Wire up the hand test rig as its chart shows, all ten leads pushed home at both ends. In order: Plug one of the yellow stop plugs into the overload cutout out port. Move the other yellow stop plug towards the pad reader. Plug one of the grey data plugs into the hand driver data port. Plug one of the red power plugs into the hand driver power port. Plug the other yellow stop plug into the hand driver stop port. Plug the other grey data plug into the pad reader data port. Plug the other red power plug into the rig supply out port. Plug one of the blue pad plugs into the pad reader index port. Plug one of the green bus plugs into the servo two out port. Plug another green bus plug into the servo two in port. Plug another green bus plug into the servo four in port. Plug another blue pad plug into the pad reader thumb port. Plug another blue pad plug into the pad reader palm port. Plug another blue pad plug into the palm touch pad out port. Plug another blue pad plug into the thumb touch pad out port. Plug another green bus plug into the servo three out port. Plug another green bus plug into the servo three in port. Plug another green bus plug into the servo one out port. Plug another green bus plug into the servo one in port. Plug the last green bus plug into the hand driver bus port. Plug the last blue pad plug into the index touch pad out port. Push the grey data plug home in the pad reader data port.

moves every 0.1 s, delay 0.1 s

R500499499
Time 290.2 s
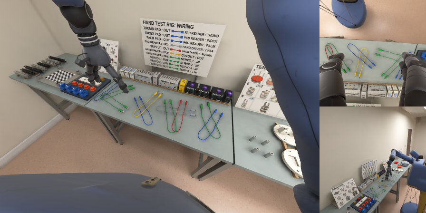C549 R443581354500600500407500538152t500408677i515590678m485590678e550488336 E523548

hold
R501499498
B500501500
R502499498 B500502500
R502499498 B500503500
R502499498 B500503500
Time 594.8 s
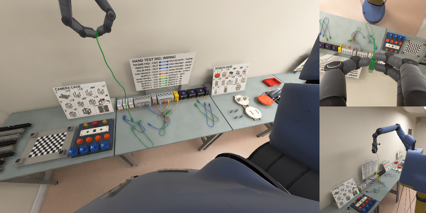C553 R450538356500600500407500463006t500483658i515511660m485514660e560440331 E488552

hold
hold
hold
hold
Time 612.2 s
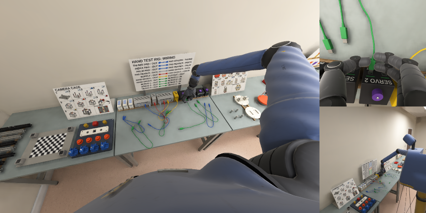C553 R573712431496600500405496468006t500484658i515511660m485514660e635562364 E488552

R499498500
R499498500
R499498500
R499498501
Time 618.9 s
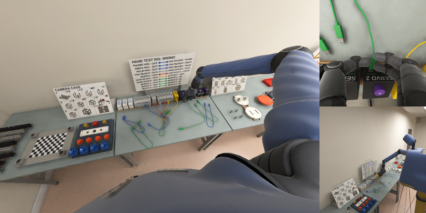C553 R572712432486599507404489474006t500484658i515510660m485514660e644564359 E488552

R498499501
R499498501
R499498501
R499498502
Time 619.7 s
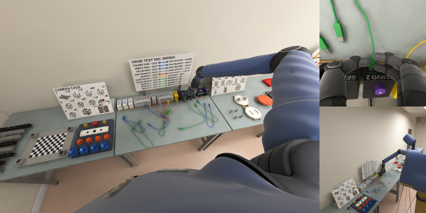C553 R572712433486599507404489474006t500484658i515510660m485514660e643564359 E488552

R499498498
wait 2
Rt500507497i500494497m500494498
Rt500511494i500491495m500490496
Rt500513492i500489493m500488494
R499499500t500514492i500488493
Rm500488494
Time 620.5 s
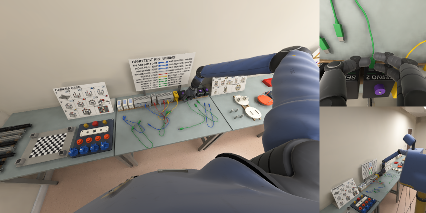C553 R572712433486599507404489474006t500484658i515510661m485514660e643564359 E488552

R498498501
R498498502
R498499503
hold
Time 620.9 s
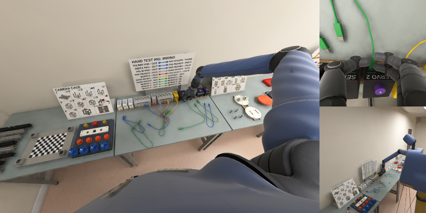C553 R572712433486599507404489474006t500484659i515510661m485514660e643564359 E488552

R498498502
R498498503
hold
R498498503
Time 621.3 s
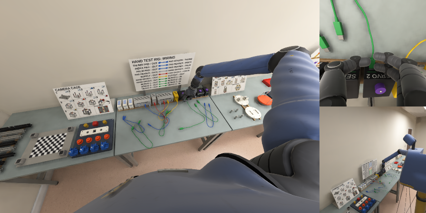C553 R572712434486599507404489474005t500484659i515510661m485514660e642564360 E488552

hold
R497498504
hold
R497498504
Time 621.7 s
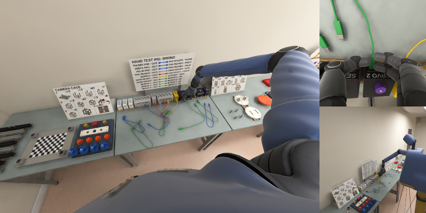C553 R571712435487599507404489474005t500484659i515510661m485514660e642564360 E488552

R497498504
R497498504
hold
hold
hold
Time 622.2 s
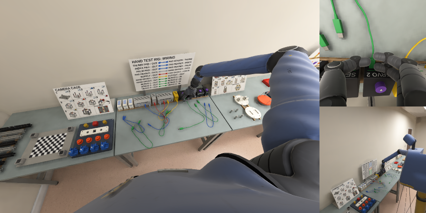C553 R571712436487599507404489474005t500484659i515510661m485514660e641565361 E488552

R498498501t500507496i500494496m500494497
R499497500t500500501i500499500m500499500
Rt500498500i500502500m500501500
R499497499t500497500i500503500m500503500
R500496498t500496500i500505500m500505500
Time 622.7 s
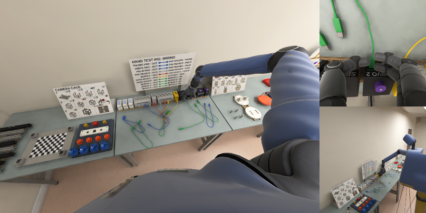C553 R571712435486599507404489474007t500482659i515511661m485514660e642564360 E488552

R500495497t500496500
R500492497t500499500i500506500m500502500
R501491497
R501491496i500503499
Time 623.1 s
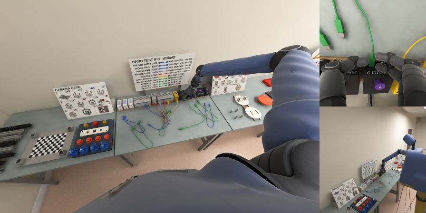C553 R572709435486599507404489474016t500479659i515516661m485518660e642564359 E488552

R501491495i500502499m500501500
R502487492
R503483490
R503487493
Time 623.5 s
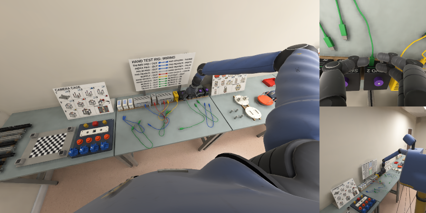C553 R573705432486599507404489474017t500480659i515519660m485519660e645562357 E488552

hold
hold
hold
R495489491500500499500t500499500i500501500m500501500e499494501
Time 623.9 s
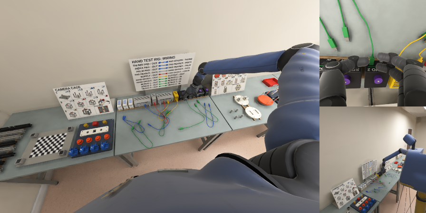C553 R573703431486599507404489474017t500480659i515519660m485519661e647560356 E488552

R489479482499501498500t500498500i500502500m500502500
R478476478498503496500
R469481476497503494500t500497500i500502500m500502500
R464481477497503494500t500498500i500502500e477492518
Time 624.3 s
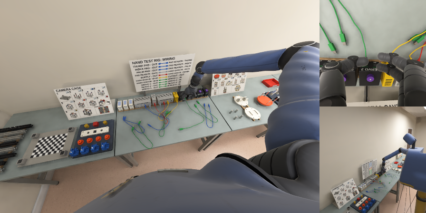C553 R567698424491599506403492477020t500478659i515521660m485521661e647559357 E488552

R463483475496504494500t500498500i500502500m500502500
R463487475497504495500
R462491477498504496500e473498518
R461494478499504497500
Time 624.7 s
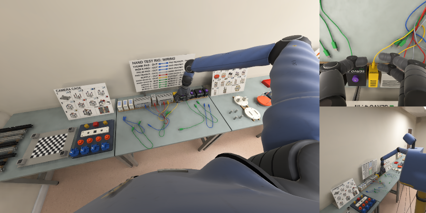C553 R552693414499600502402499482024t500476659i515523660m485523661e638556363 E488552

R460497479500504498500
R459500478501504499500e473505515
R459500478501505499500
R460501477501505499500
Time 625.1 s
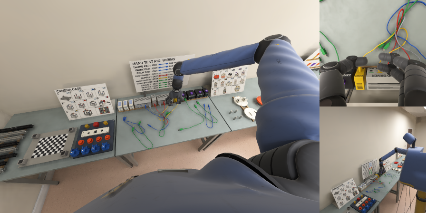C553 R534694405501600503401502489025t500476659i515523660m485523661e625558371 E488552

R461502477501505499500e471507514
R461501477502505500500
R462501477502504499500
R462499478501504499500e465505513
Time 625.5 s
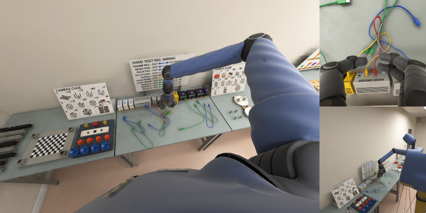C553 R518693395503600505400503497025t500476659i515523660m485523661e612559377 E488552

R460500478501505499500
R460500477501505499500
R460501477501504499500e460507510
R460503477502504499500
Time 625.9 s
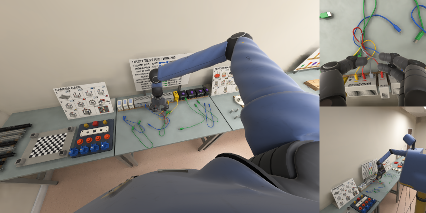C553 R501692385505600507400505504025t500476659i515523660m485523661e595560383 E488552

R459503478502505499500
R460503478501505499500e452498508
R460501479502505500500e447487507
R460500479502504499500
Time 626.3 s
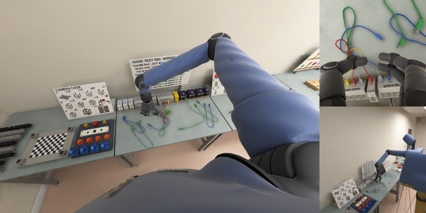C553 R483692376507599509401506512025t500476659i515523660m485523661e574560386 E488552

R460500478501504499500e453504501
R460501478501505499500e449496499
R462504478501504499500e447491497
R463508480501503500500
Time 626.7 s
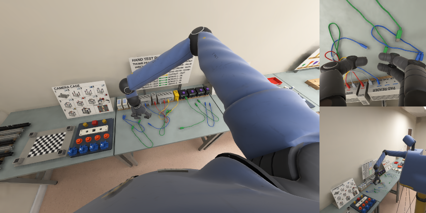C553 R466692367509599511402507519025t500476659i515523660m485523661e551557387 E488552

R467516480501502500500e462515494
R468518481
R469522480
R474524482
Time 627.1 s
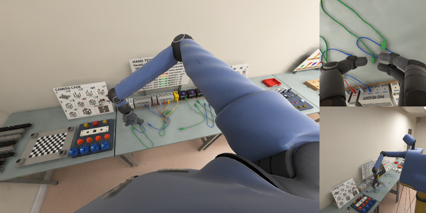C553 R452702359510599511403507521025t500476659i515523660m485523661e532562384 E488552

R479522486e477519492
R488522491
R495520495
R499514498
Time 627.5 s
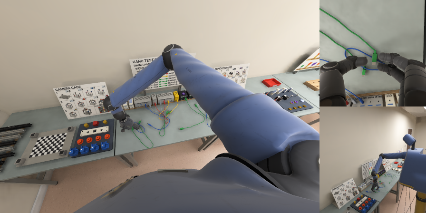C553 R445712354510599511403508521025t500476659i515523660m485523661e521571381 E488552

R499507500
hold
R500500498
hold
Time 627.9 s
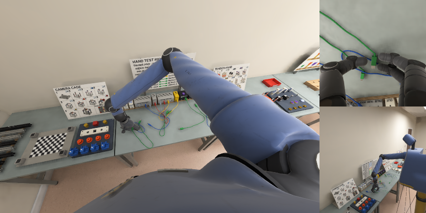C553 R444716354510599511403507521025t500476659i515523660m485523661e520575380 E488552

hold
hold
R499501500
R498503500500500501500
R498504499
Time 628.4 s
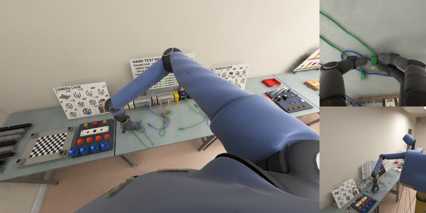C553 R444716354509599511402506521025t500476659i515523660m485523661e521575380 E488552

R499504499499499501500
R498504500499499501500
R498504500
R498505499500500501500
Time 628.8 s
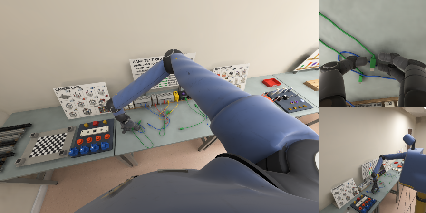C553 R444719354508599510402506520025t500476659i515523660m485523661e522577380 E488552

R499503499
R500501500500500501500
hold
R499499499
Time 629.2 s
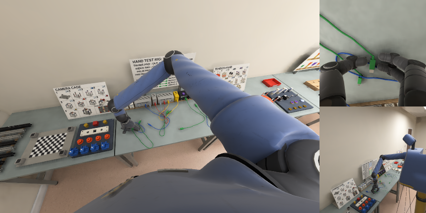C553 R444720355506599510402504520025t500476659i515523660m485523661e523578380 E488552

hold
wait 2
R499498499
R499497499
hold
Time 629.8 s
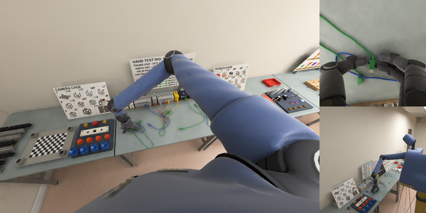C553 R443720354506599510402504520025t500476659i515523660m485523661e523578380 E488552

R500498499
Rt500505500i500496500m500495500
Rt500506500i500495500m500494500
Ri500495500
Rt500504500i500495500m500494500
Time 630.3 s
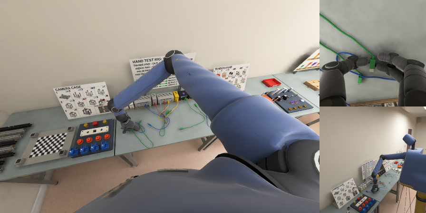C553 R444719355506599510402504520018t500479659i515520660m485519661e523578380 E488552

Ri500495500m500494500
Rt500503500i500495500m500494500
Rt500504500i500495500m500494500
Rt500499499i500495500m500499499
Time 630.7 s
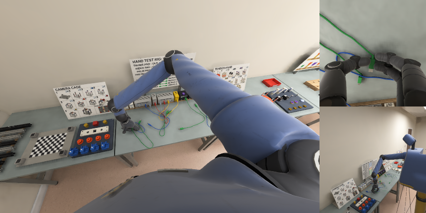C553 R444719355506599510402504520008t500483659i515514660m485513661e523578380 E488552

Rt500499499i500495500
Rt500502498i500500499m500497498
Rt500505498i500499498m500495498
Rt500507497i500498498m500494497
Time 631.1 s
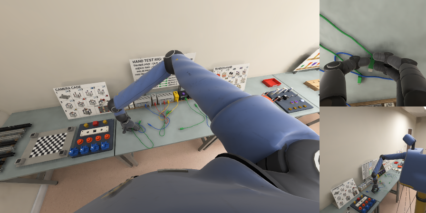C553 R444719355506599510402504520006t500482659i515509660m485512661e523578380 E488552

Rt500507497m500493497
Rm500492496
hold
Rm500491495
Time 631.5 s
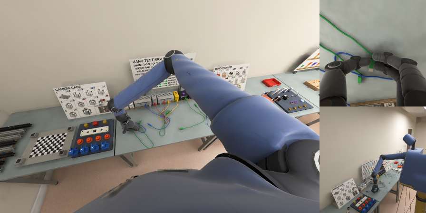C553 R444719355506599510402504520004t500484659i515508658m485514662e523578380 E488552

R499496499t500507496i500499499m500490495
R499492499
R499483499e500487502
R499474499i500499500m500490494
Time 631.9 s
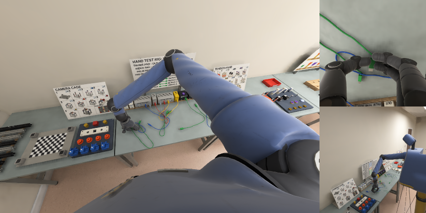C553 R444717354506599510402504520003t500484659i515507658m485514662e523577381 E488552

R499467499
R501463498499501500500
R501460499499503500500e507474504
R501460500499504500500
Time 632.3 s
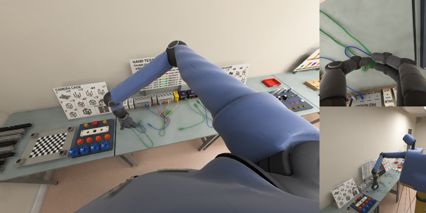C553 R444703354506599509402503521003t500485659i515506658m485514662e526568383 E488552

R501461499499505500500
R502462499499505500500e507471503
R502461499499505500500e502456501
R502460500499505500500e505458500
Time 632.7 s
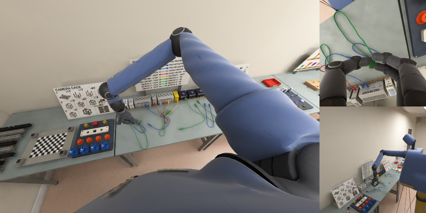C553 R445685354505600508404503528003t500485659i515506658m485514662e529555384 E488552

R501460501499505500500
R501462500498505500500e513477500
R501459502498505501500t500506497m500489493e509462498
R502461500498505501500e506455495
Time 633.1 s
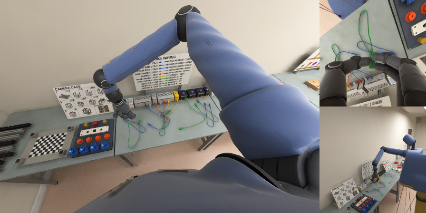C553 R446667355504600506407502535003t500485659i515506658m485514662e532538384 E488552

R501461500499506500500
R502463499499506500500
R502461500499505501500e517477497
R502461500499505501500
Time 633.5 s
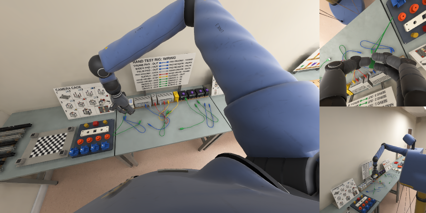C553 R447651356504600504410501543003t500484659i515506658m485514662e536523382 E488552

R503461499498505500500e512466492
R502460499498505500500e510457488
R501460499499505500500
R502461500499505501500e515476493
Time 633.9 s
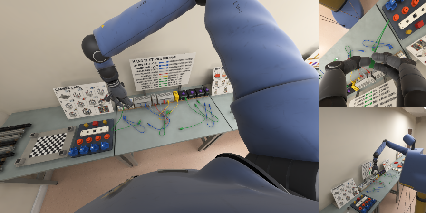C553 R448634356503600503413501550003t500484659i515506658m485513662e541507378 E488552

R503461500499505501500t500506497
R503461500499505500500
R502461499499505500500
R501461500499505501500e515480492
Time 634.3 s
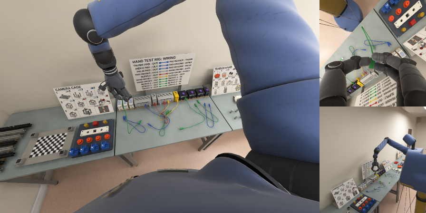C553 R450617356501600501418500557003t500484660i515506658m485513661e548497375 E488552

R501462500499505500500e513477489
R501461500499506500500e510466482
R500460500499506500500e509464480
R500459499499506500500
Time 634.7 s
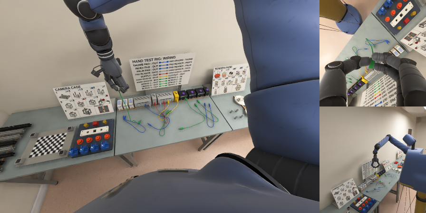C553 R450600357500600500423500564003t500484660i515506658m485513661e554484369 E488552

R500461499500506500500e508480488
R499460500500506500500
R498463498500506499500e503473481
R498468497500506499500e501469475
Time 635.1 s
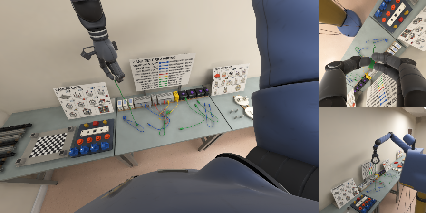C553 R451583357499600500429500570003t500484660i515506658m485513661e557473363 E488552

R498475496500504499500
R498484497500502500500
R499493500
hold
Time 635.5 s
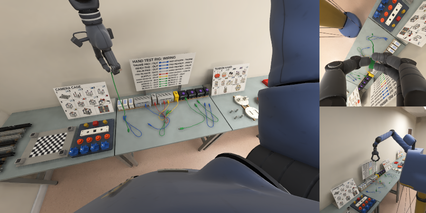C553 R450573357500600500433500574003t500484660i515506658m485513661e558464356 E488552

hold
hold
hold
hold
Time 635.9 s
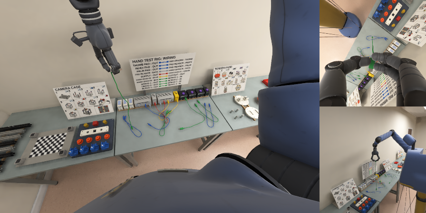C553 R450573357500600500433500574003t500484660i515506658m485513661e558464355 E488552

R499499497
R498499497
hold
hold
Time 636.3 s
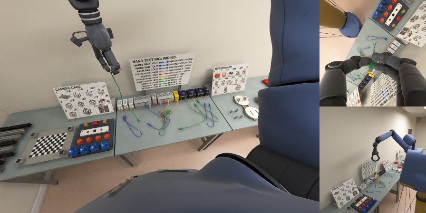C553 R450573356500600500433500574003t500484660i515506658m485513661e558463355 E488552

hold
hold
hold
hold
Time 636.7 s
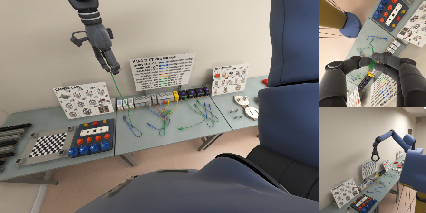C553 R450573356500600500433500574003t500484660i515506658m485513661e558463355 E488552

hold
hold
hold
hold
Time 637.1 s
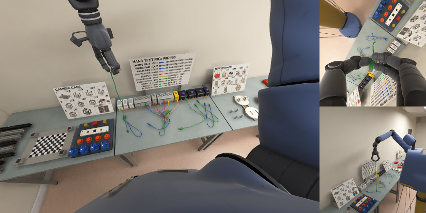C553 R450573356500600500433500574003t500484660i515506658m485513661e558463355 E488552

hold
hold
hold
hold
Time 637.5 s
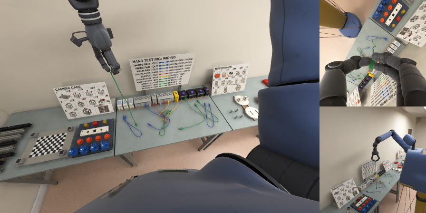C553 R450573356500600500433500574003t500484660i515506658m485513661e558463355 E488552

hold
hold
hold
hold
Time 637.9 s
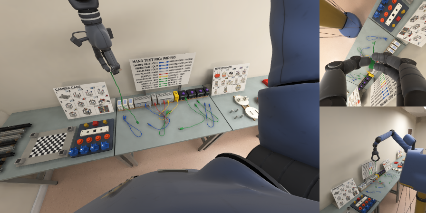C553 R450573356500600500433500574003t500484660i515506658m485513661e558463355 E488552

hold
hold
hold
hold
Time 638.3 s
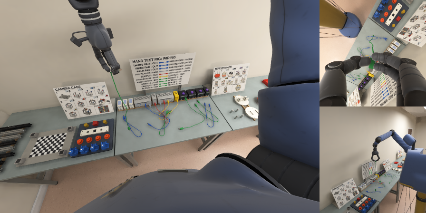C553 R450573356500600500433500574003t500484660i515506658m485513661e558463355 E488552

hold
hold
hold
hold
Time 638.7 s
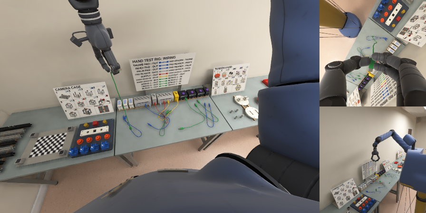C553 R450573356500600500433500574003t500484660i515506658m485513661e558463355 E488552

hold
hold
hold
hold
